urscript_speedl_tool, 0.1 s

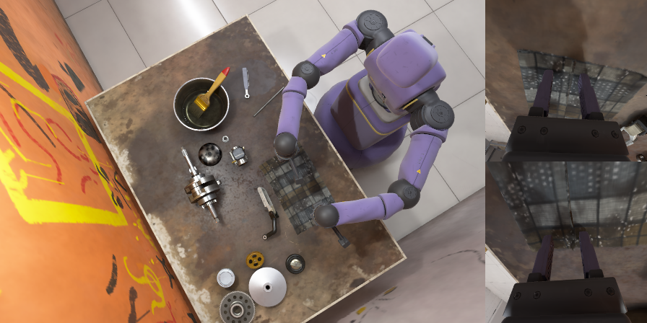R 135 1164 234, 15 99 1, -88 14 -46, 32. L 237 1165 43, 12 99 6, -88 14 -46, 32. Camera 1185, -1 98 18, 100 1 0

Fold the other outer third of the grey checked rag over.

speedl(in_tool([0.000, 0.064, -0.010, -0.31, 0.03, -0.02]), a=5) # right
rq_move(134) # right
speedl(in_tool([-0.005, 0.059, 0.002, -0.35, -0.09, 0.01]), a=5) # left
rq_move(136) # left
